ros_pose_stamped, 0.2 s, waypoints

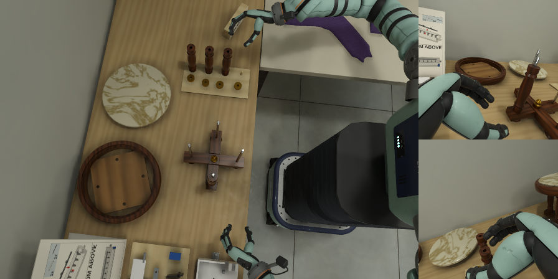R 524 -346 1025, 50 69 -53, 81 -59 0, 46, tips 13 10 105, 18 69 105, 3 68 105. L 472 215 932, 3 -82 -58, -100 -3 0, 37, tips 13 -14 105, 17 -64 105, 4 -64 105. Base. Camera 572 194 1841, 1 -25 -97, -99 -10 2
right_pose: {position: {x: 0.5238, y: -0.3463, z: 1.0251}, orientation: {x: -0.779, y: -0.398, z: -0.431, w: 0.220}}
right_gripper: {position: 0.0463}
right_thumb: {thumb_x: 0.0125, thumb_y: 0.0098, thumb_z: 0.1047}
right_index: {index_x: 0.0180, index_y: 0.0689, index_z: 0.1050}
right_middle: {middle_x: 0.0030, middle_y: 0.0685, middle_z: 0.1048}
left_pose: {position: {x: 0.4716, y: 0.2145, z: 0.9318}, orientation: {x: 0.636, y: -0.620, z: 0.331, w: 0.319}}
left_gripper: {position: 0.0367}
left_thumb: {thumb_x: 0.0128, thumb_y: -0.0145, thumb_z: 0.1045}
left_index: {index_x: 0.0174, index_y: -0.0638, index_z: 0.1052}
left_middle: {middle_x: 0.0037, middle_y: -0.0639, middle_z: 0.1053}
base: {forward: 0.0000, left: 0.0000, turn_left: 0.000}

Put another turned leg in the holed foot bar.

right_pose: {position: {x: 0.5207, y: -0.3798, z: 0.9905}, orientation: {x: -0.793, y: -0.371, z: -0.439, w: 0.205}}
right_gripper: {position: 0.0460}
right_thumb: {thumb_x: 0.0124, thumb_y: 0.0099, thumb_z: 0.1047}
right_middle: {middle_x: 0.0030, middle_y: 0.0678, middle_z: 0.1055}
left_pose: {position: {x: 0.4716, y: 0.2144, z: 0.9318}, orientation: {x: 0.637, y: -0.619, z: 0.331, w: 0.319}}
left_gripper: {position: 0.0370}
left_thumb: {thumb_x: 0.0129, thumb_y: -0.0143, thumb_z: 0.1045}
left_index: {index_x: 0.0173, index_y: -0.0631, index_z: 0.1051}
left_middle: {middle_x: 0.0037, middle_y: -0.0637, middle_z: 0.1052}
